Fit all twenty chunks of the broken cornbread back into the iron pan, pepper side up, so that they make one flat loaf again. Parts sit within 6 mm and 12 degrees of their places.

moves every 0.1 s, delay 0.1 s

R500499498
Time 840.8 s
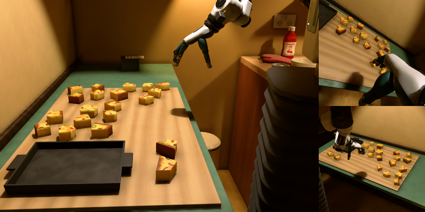C521 R527556508500600500402500522096t515488623i521606624m504606625r487607622l472604602e591453548

hold
Ri501500500r500489501l500498501
Ri502500500m501500500r500458494l502476507
Rm502500500r502436467l506446496
Rm502500500r503448447l507438468
Ri501500500r502476454l504461454
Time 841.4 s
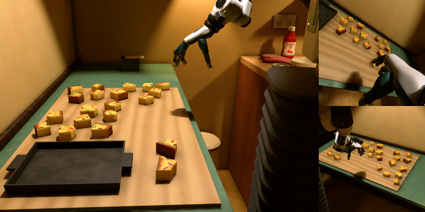C521 R527556508500600500402500522096t515488623i523605624m505606625r488551604l476565606e591453548

Rr501496475l502487462
Rr500500493l500501483
hold
R499498500r500500498l501500498
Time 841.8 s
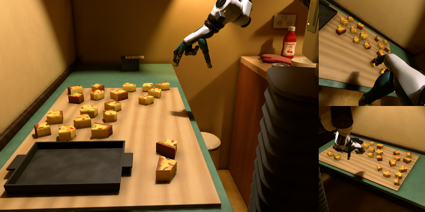C521 R527556508500600500402500522096t515488623i524605624m506606625r490540568l478539562e591453548

R497496503501500501500
R494494509502501502500
R489491516504502503500
R485487523505503504500
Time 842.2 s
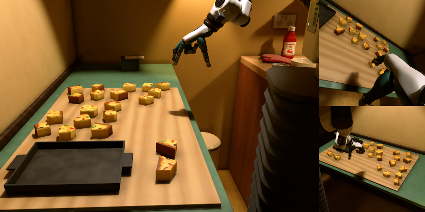C521 R525555510499600501402499522096t515488623i524605624m506606625r490540566l479539560e592454549

R483482530506504506500
R481478538508505507500
R482475545509506506500
R483472552509507506500
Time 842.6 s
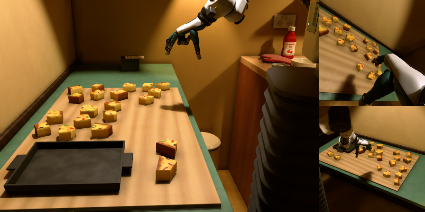C521 R518549524491599510404489527096t515488623i524605624m506606625r490540566l479539560e599456552

R486469557509508506500
R490468563510509506500
R495467567509510505500
R502469569508511503500
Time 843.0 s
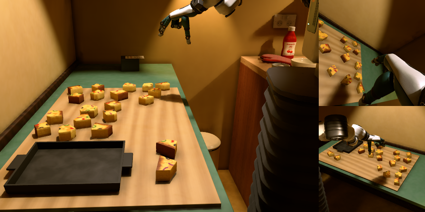C521 R511535553484595526410475537096t515488623i524605624m506606625r490540566l479539560e613464558

R509471571506512502500
R515477570504512500500
R521484568502511499500
R525492564500510497500
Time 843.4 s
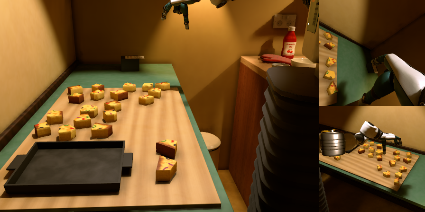C521 R516524584488593535418471550096t515488623i524605624m506606625r490540566l479539560e624478561

R527501557497508496500
R527507549496505494500
R525514540496502493500
R522519532496498493500e498545499
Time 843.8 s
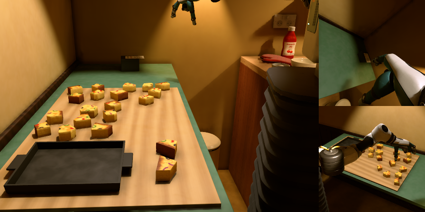C521 R527526608498595530422479558096t515488623i524605624m506606625r490540566l479539560e627494563

R519524524495495492500e492545498
R515527517494493492500e489538496
R510528511494491492500
R505531504493488493500
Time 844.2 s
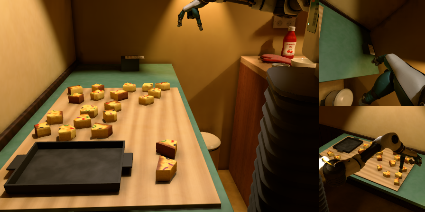C521 R535537618506597522416494553096t515488623i524605624m506606625r490540566l479539560e623512561

R499533498493486494500
R495531493493484495500
R490530488493483497500
R486528484494482498500
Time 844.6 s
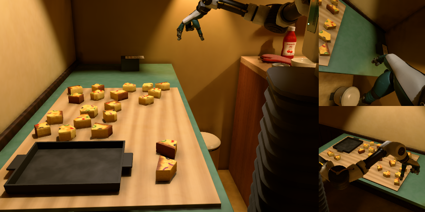C521 R535550617511598514407505537096t515488623i524605624m506606625r490540566l479539560e617521559

R484526482494482499500
R482522479494482500500
R480519477495482501500
R479516477496483502500
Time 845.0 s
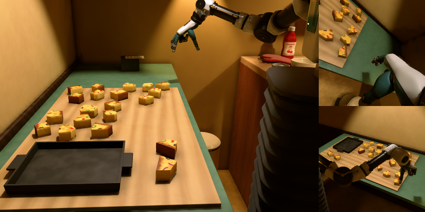C521 R528562610510599507401509510096t515488623i524605624m506606625r490540566l479539560e606529555

R480513477496484503500
R481510478497485503500
R484508480497487503500
R485505482498489503500
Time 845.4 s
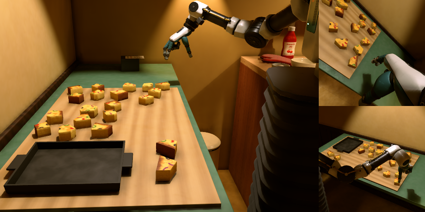C521 R519568601505600503401505486096t515488623i524605624m506606625r490540566l479539560e597533551

R488503485498491503500
R492502488499493502500
R495500491499496502500
R498499495500498501500
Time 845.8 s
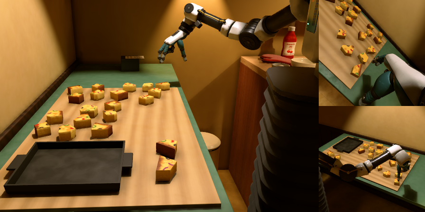C521 R513571594501600500404501472096t515488623i524605624m506606625r490540566l479539560e591534549

R500498498
hold
hold
hold
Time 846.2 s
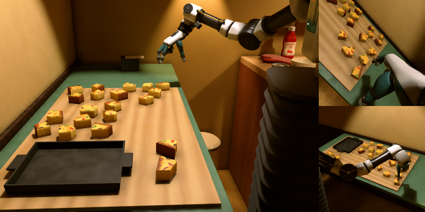C521 R512571594500600500405500470096t515488623i524605624m506606625r490540566l479539560e591534548

hold
hold
R502496497
R502496496
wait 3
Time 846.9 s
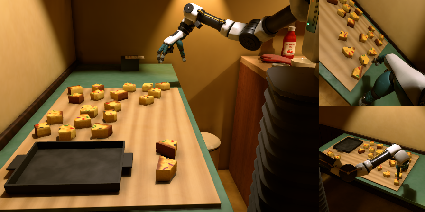C521 R512571593500600500405500470096t515488623i524605624m506606625r490540566l479539560e591535549

B500499501
B500495507
B501488515
B502480524
R501500502 B503473533
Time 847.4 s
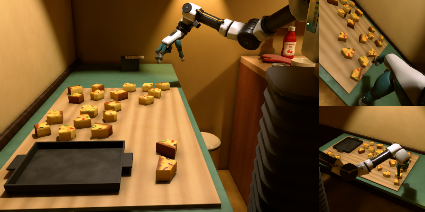C521 R509570592500600500405500468096t515488623i524605624m506606625r490540566l479539560e589534550

B504467541
B504461548
B505457553
B506455557
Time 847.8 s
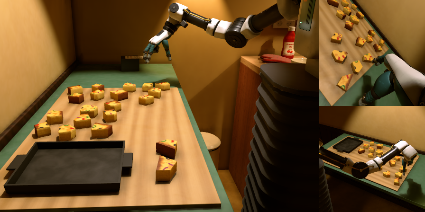C521 R490571594500600500410500455096t515488623i524605624m506606625r490540566l479539560e573534564

B506452560
B506450562
B507450562
B507451561
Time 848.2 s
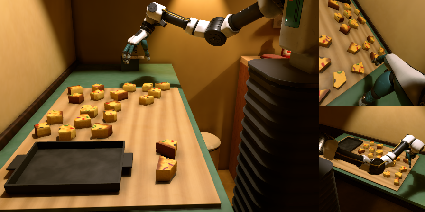C521 R465571591500600500420500440096t515488623i524605624m506606625r490540566l479539560e551534577

B506454557
B505458553
B504461549
B503467542
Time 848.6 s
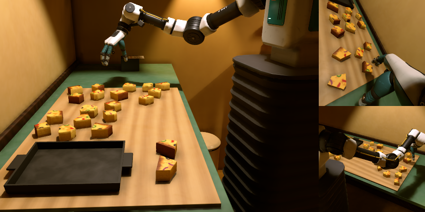C521 R441571584500600500431500427096t515488623i524605624m506606625r490540566l479539560e530535584

B503472535
B502479526
B501486517
B501494508
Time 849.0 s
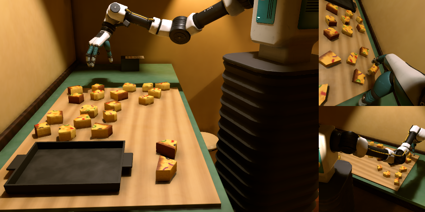C521 R430571578500600500438500422096t515488623i524605624m506606625r490540566l479539560e521535586

hold
hold
hold
hold
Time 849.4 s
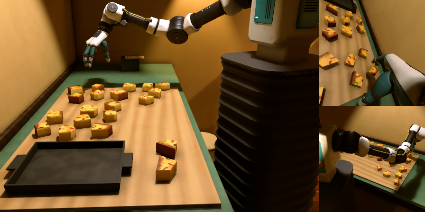C521 R428570577500600500439500421096t515488623i524605624m506606625r490540566l479539560e519535587

hold
hold
hold
hold
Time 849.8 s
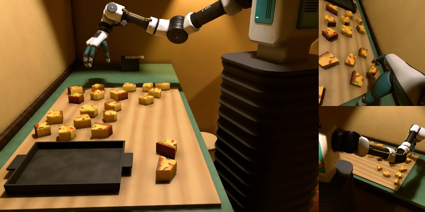C521 R428571577500600500439500421096t515488623i524605624m506606625r490540566l479539560e519534586

hold
hold
R500507497t500509501i500488501m500491500
R499517495500499500500t500512501i500485501m500488500
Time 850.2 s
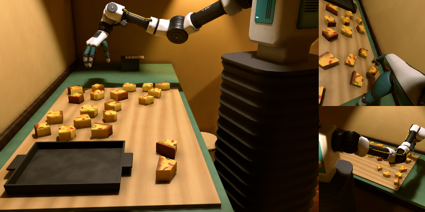C521 R428571577500600500439500421096t515488623i524605624m506606625r490540566l479539560e519534586

R498529492t500512501i500487500m500488500
R497535491500499501500t500512500i500490500m500488500
R498534492t500506500i500495500m500489500
R500527496t500506500i500495500m500495500
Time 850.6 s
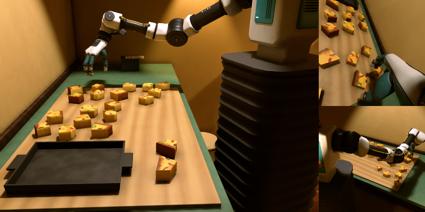C521 R426584574500600500440500420071t515503624i524588625m506590625r490540566l479539560e517538580

R501523499t500502500i500499500
R502521499t500510500i500495500m500497500r500501499l500500499
R502515499t500503500i500499500m500498500r500501500l500500499
R502508500t500508500i500496500m500495500r500501499
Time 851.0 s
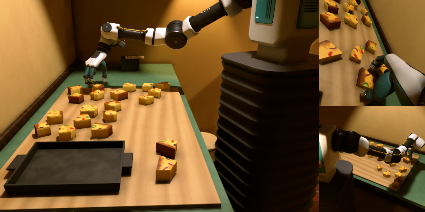C521 R426594574500600500440500420063t515508624i524585625m506586625r490540566l479539560e516539577

R502503499t500498500i500502500m501500500r500500501l500500501
Rm500501500
Rt500496500
Rm500501500
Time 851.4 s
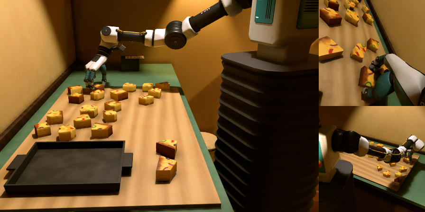C521 R426597574500600500440500420060t515510624i524584625m506585625r490540566l479539560e515539576

Rt500505500i500495500m500495500
hold
Ri500495500m500495500
Rt500504500i500495500m500495500
Rt500504500i500495500m500495500
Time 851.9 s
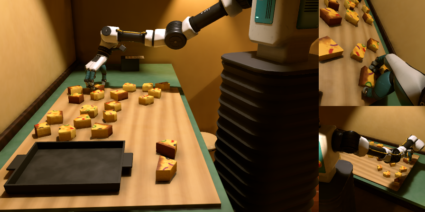C521 R426597574500600500440500420050t515514624i524579625m506580625r490540566l479539560e515539576

Rt500504500i500495500m500495500
Rt500504500i500495500m500495500
Rt500499500i500499500m500495500
Rm500495500
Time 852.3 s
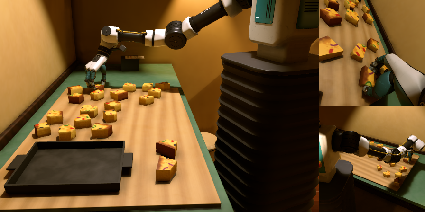C521 R426597574500600500440500420042t515517625i524575626m506574625r490540566l479539560e515539576

Rt500502500i500498500m500499500
Rt500508499i500496499m500499499r500500498l500500498
Rt501512498i500495499m500498498r500500497l501500497
R502496499
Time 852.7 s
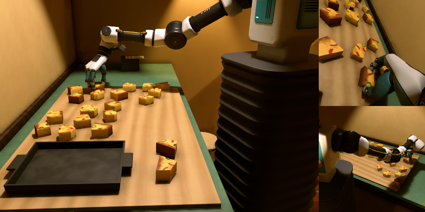C521 R426597574500600500440500420041t515517625i524574625m506572625r490540566l479539559e515539576

R502489499i499495499m500496499r500500497l501501497
R502480500i499494499r500500497
R502471500500502499500l501500498
R502467500500506499500r500500497l500500498
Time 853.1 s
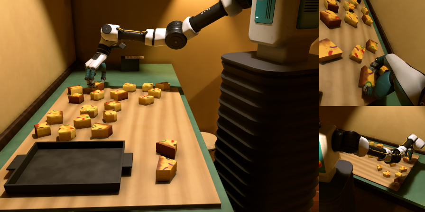C521 R426593574499600500440500420040t515518624i524574625m506572625r490540562l479540556e516539577

R502476500500514500500
R503489500500523500500r500500497l500500498
R503496500500529500500
R502497499500531500500r500501498l500501498
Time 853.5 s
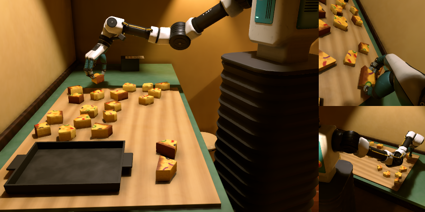C521 R426584574500600500426501433040t515518624i524574625m506572625r490540559l479540554e522542583

R502498499500532500500
R502499499500532500500
R501499499500532501500r499501499l500501499
R501498500500532500500
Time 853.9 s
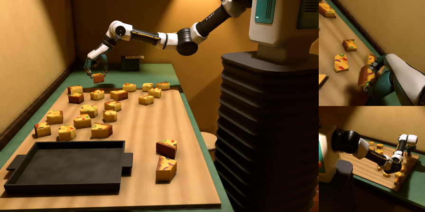C521 R427584574501600500404501474040t515518624i524574625m506572625r490541558l479541552e529548584

R502498500500532500500
R502498500500532500500r500501499
R502498500501532500500
R501498500501532500500
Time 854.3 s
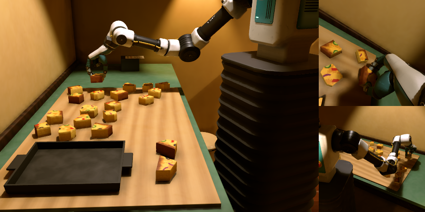C521 R427584575500600499402500520040t515518624i524574625m506572625r490542557l478541551e529554576

R502499500500532500500
R502498500500532499500
R502498500501531499500
R502498499501530500500
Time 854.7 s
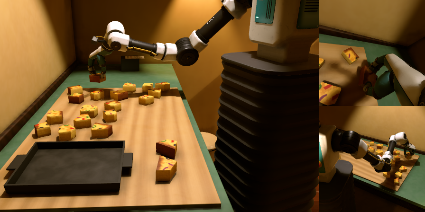C521 R427584575500600499422500563040t515518624i524574625m506572625r490542556l478541551e525555565

R502499499501524500500
R502498500500516499500
R502498500500508499500
hold
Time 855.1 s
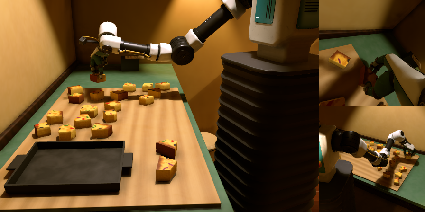C521 R427584575500600500448500586040t515518624i524574625m506572625r490542556l478541551e520552556

hold
hold
R501502498501500500500
R500507497502500500500
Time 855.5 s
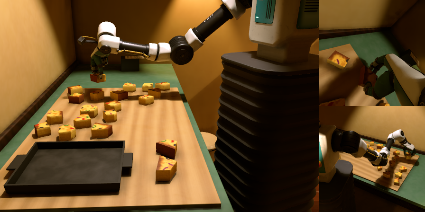C521 R427585575501600501450500587040t515518624i524574625m506572625r490542556l478541551e519552555

R501516497
R501522499
R502521500
R502514500
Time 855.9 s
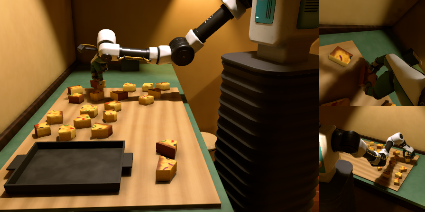C521 R427593575501600502450499587040t515518624i524574625m506572625r490542556l478541551e520553553

R501508499
R501503499
R501501499
hold
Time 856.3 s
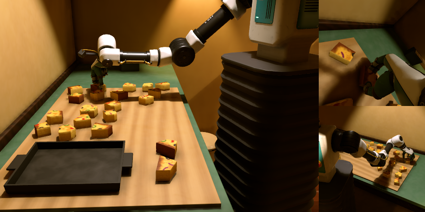C521 R427597575501600502450499587040t515518624i524574625m506572625r490542556l478541551e520553553

R501499500
hold
hold
hold
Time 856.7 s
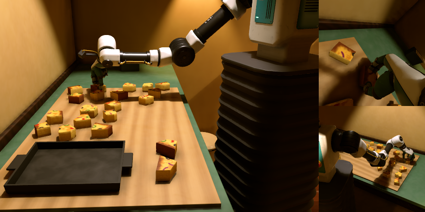C521 R427597575501600502450499587040t515518624i524574625m506572625r490542556l478541551e521553553

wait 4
Rt500504500i500497500m500498500
Rt499500500i500499500m500499500
Rt500498500i500502500m500502500
Rt500496500i500504500m500504500
Rt500490500i500511500m500513500r500499502l500499501
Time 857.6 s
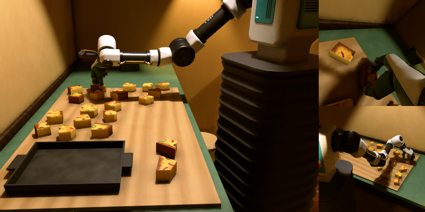C521 R427597575501600502450499587043t515516624i524575625m506573625r490542556l478541551e520553553

Rr500497503l500499504
Rt500495500r500499506l500499503
Ri500502500r500499504l501499506
Rr500500503l501499504
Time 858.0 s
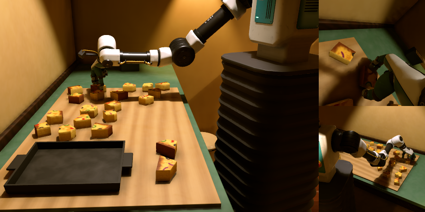C521 R427597575501600502450499587062t515508624i524585625m506585625r490540561l478540554e520553553

Rr500500502l501499504
R501493500r500500502l500500502
R501483500r500500502
R501473500499499501500r500500502l500500501
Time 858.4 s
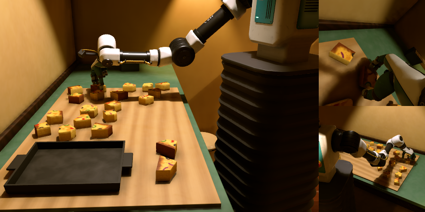C521 R427594575501600502450499587062t515508624i524585625m506586625r490540564l478539559e520553553

R502468499499496501500r500500502
R502473499499488500500
R502484500499478500500
R502494501500471500500
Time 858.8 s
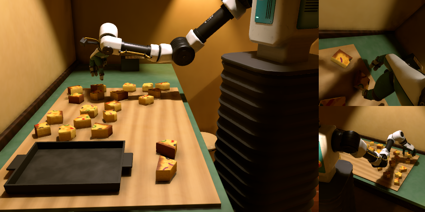C521 R427585575500600500440500580062t515508624i524585625m506586625r490540566l479539560e521553556

R502498501500468500500
R502498500500467500500
R501498499500466500500
R501498499499466500500
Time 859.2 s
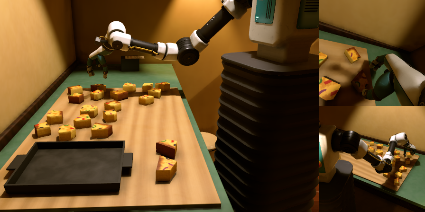C521 R427584575500600501408500538062t515508624i524585625m506586625r490540566l479539560e528555571

R502498500499466500500
R502498501499466500500
R501497500499466500500
R501498500500467500500
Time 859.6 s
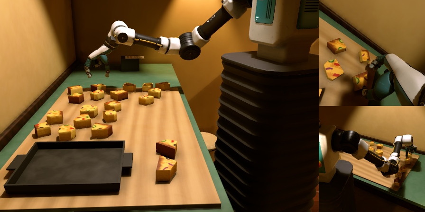C521 R427584575500600501400500494062t515508624i524585625m506586625r490540566l479539560e530552581

R501498500500467501500
R502498500499467500500
R502497500499467500500
R501498500499471500500
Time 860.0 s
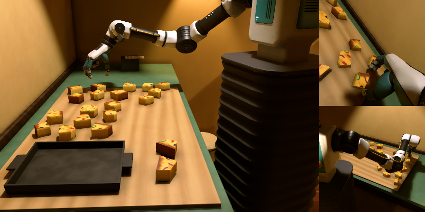C521 R428584575500600500415500448062t515508624i524585625m506586625r490540566l479539560e527545586

R501498500500478500500
R502498499500487500500
hold
hold
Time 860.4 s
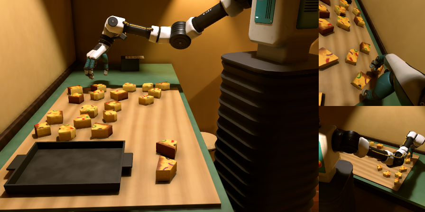C521 R427584575500600500432500426062t515508624i524585625m506586625r490540566l479539560e521540584

hold
hold
R500502498500499500500
R498508497
